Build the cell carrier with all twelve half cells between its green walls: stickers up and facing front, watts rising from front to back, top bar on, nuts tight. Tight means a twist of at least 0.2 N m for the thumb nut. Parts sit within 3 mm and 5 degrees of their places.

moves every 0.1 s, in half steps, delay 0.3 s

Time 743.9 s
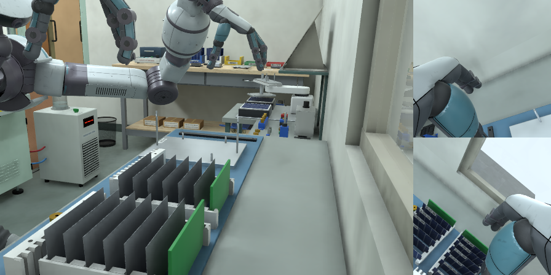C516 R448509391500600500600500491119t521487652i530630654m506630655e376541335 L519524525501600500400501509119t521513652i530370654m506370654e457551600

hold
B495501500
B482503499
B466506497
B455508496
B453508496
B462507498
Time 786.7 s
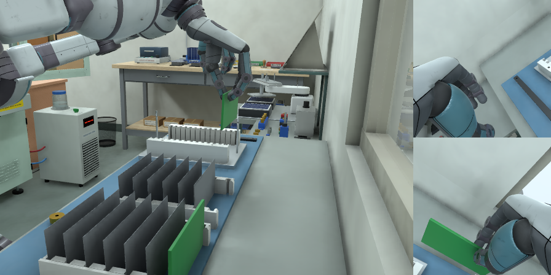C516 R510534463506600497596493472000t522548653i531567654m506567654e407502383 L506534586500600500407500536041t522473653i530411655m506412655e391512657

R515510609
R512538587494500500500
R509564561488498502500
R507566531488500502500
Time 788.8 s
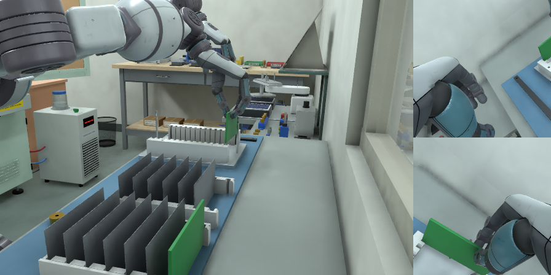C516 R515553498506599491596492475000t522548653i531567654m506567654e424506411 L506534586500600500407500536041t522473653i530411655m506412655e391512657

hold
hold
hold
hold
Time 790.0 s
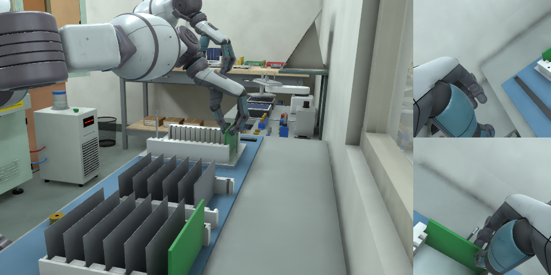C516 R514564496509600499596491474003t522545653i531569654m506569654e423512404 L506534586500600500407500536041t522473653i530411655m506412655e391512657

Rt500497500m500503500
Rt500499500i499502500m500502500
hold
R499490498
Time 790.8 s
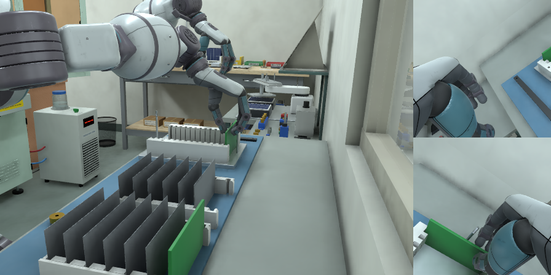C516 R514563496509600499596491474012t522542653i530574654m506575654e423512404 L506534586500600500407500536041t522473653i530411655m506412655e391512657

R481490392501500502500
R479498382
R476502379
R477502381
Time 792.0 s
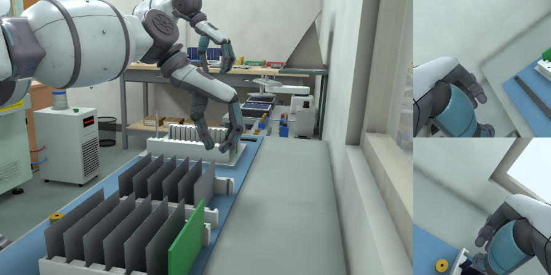C516 R502558436507600499596493473012t522542653i530574654m506575654e392514364 L506533586500600500407500536041t522473653i530411655m506412655e391512657

R477500381e429516455
R477502381e430518459
R477500381e432512465
R477502381
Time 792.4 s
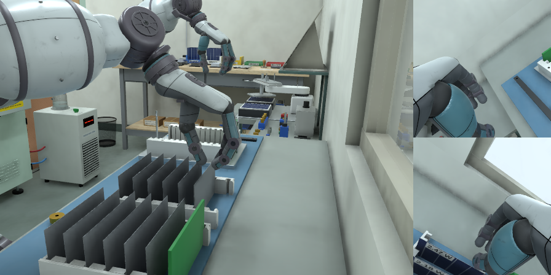C516 R498558412507600498596492473012t522542653i530574654m506575654e378518352 L505534586500600500407500536041t522473653i530411655m506412655e391512657

R477502381499502503500
R479500382
R480504388
R482510409e456510484
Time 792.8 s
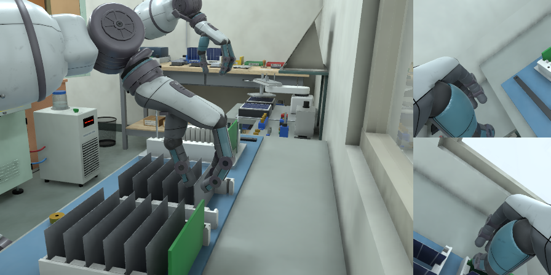C516 R493558388507600498596493473012t522542653i530574654m506575654e363521344 L505534586500600500407500536041t522473653i530411655m506412655e391513657

R488514441
R494514470
R499512490
hold
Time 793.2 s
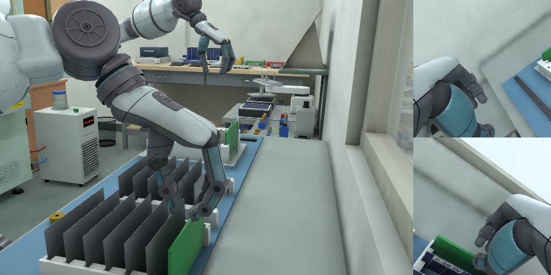C516 R489559367506600498596494472012t522542653i530574654m506575654e353525340 L505533585500600500407500536041t522473653i530411655m506412655e391513657

R500500500
hold
hold
R500510500
R500520500
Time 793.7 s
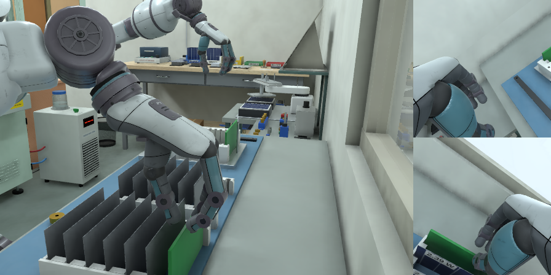C516 R489561365506600498596494472012t522542653i530574654m506575654e351525339 L506534586500600500407500536041t522473653i530411655m506412655e391512657

R500524500
R500522500501500497500
R500518500
R499516498
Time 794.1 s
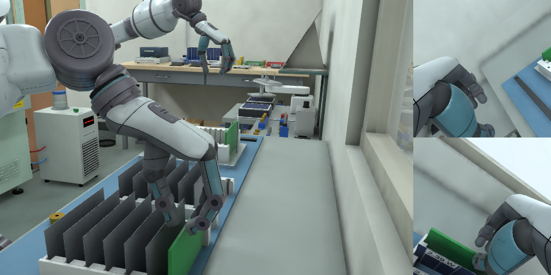C516 R488563365506600498596494472012t522542653i530574654m506575654e351526339 L505534586500600500407500536041t522473653i530411655m506412655e391512657

R500510500
hold
hold
hold
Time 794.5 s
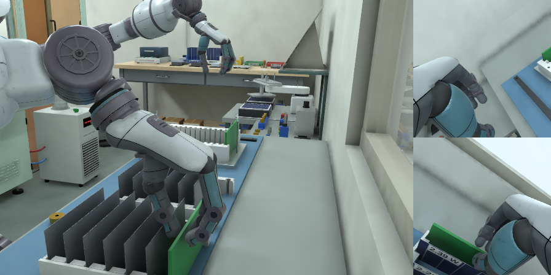C516 R488567365507600498596493472012t522542653i530574654m506575654e350527339 L505534586500600500407500536041t522473653i530411655m506412655e391512657

R501500502t499502500i500497500m500497500
R501502504t499504500i500496500m500495500
Ri500496500
Rt500504500i500495500m500495500
Rt500503500i500495500m500495500
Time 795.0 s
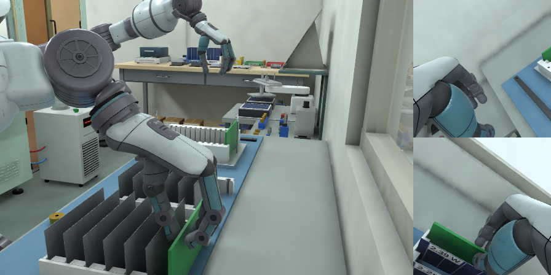C516 R488567365507600498596493472010t521543653i530573654m506573654e350527339 L505534586500600500407500536041t522473653i530411655m506412655e391512657

R500496500500498500500t500499500i500495500m500498500
R500482500t501505499i500497499m500499499
R500462500t502515495i499493497m500497498
R500430500t503525491i499488494m500494497
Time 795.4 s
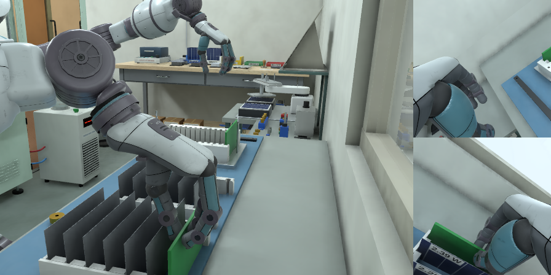C516 R489567365507600498596493472002t521545653i530568655m506568655e350527339 L505534586500600500407500536041t522473653i530411655m506412655e391512657

R500404500t503525490i499485493m500493496e511470507
R499386509i499484493m501491496e516462509
R496388525e521462512
R492406556e526462514
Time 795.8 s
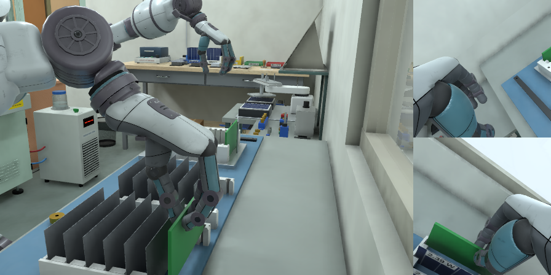C516 R489558365507600498596492473000t521548653i530567654m506568654e351526339 L506534586500600500407500536041t522473653i530411655m506412655e391512657

R487432583
R484460605
R481480615
R480494617499500503500
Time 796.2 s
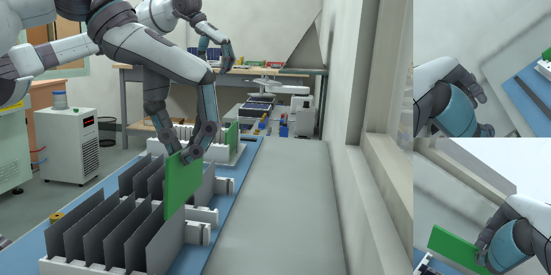C516 R488540370507600498596493473000t521548652i529567654m506567654e354519341 L505534586500600500407500536041t522473653i530411655m506412655e391512657

R481498619e536478519
R481502619e537474521
R481500619e540472524
R480498617e549474529
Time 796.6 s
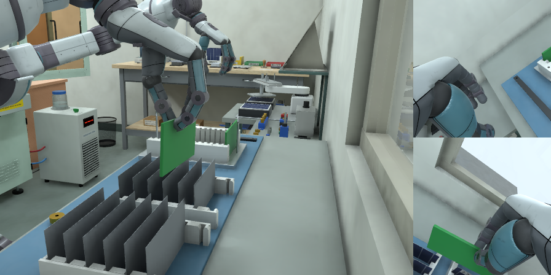C516 R484534395507600497596493473000t521548652i529567654m506567654e360515344 L505534586500600500407500536041t522473653i530411655m506412655e391512657

R480500617e553472534
R481500619
R481500619
R483498619
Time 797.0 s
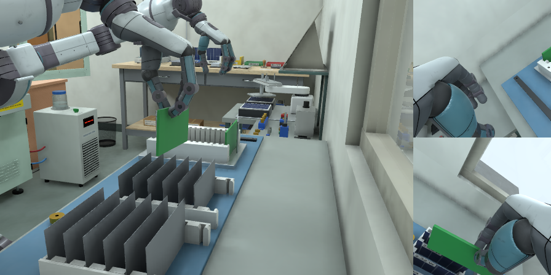C516 R480534419507600497596493472000t521548652i529567654m506567654e368510349 L505533586500600500407500536041t522473653i530411655m506412655e391512657

R480500617t502523491e560468551
R480500617e561464557
R480500617e563464565
R481498619e565468568
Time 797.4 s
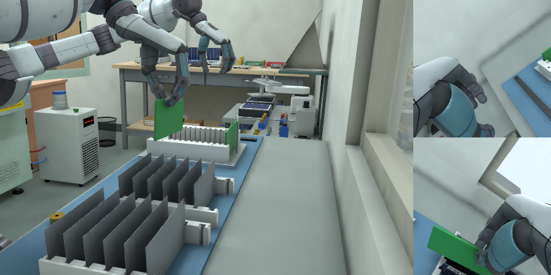C516 R476534443507600497596493472000t521548652i529567654m506567654e380505357 L506534586500600500407500536041t522473653i530411655m506412655e391512657

R481498619e563470571
R480500617e561470576
R480500617503500501500e559470583
R481500619e557468588
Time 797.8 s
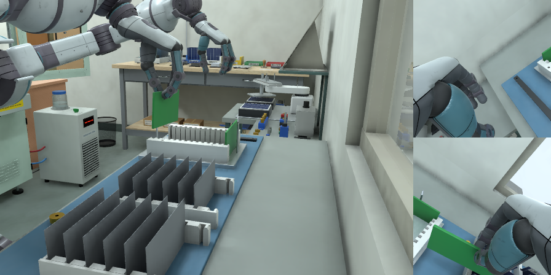C516 R473534463507600497596493472000t521548653i529567654m506567654e393498370 L505533586500600500407500536041t522473653i530411655m506412655e391512657

R481500619
R483502619
R483508612
R487534594494498502500
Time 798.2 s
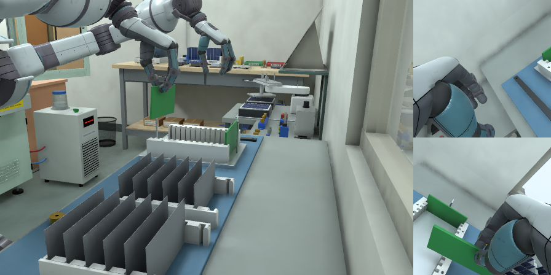C516 R469534490506600498596494472000t521548653i529567654m506567654e405491386 L506533586500600500407500536041t522473653i530411655m506412655e391512657

R490560567488500502500
R496568537488500502500
R501554515492500503500t501523491
R501528502496500501500
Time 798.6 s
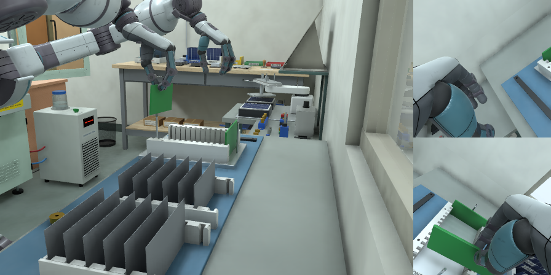C516 R465538511505600495596494473000t521548653i529567654m506567654e415488405 L505534586500600500407500536041t522473653i530411655m506412655e391512657

R499510498498500501500
hold
hold
hold
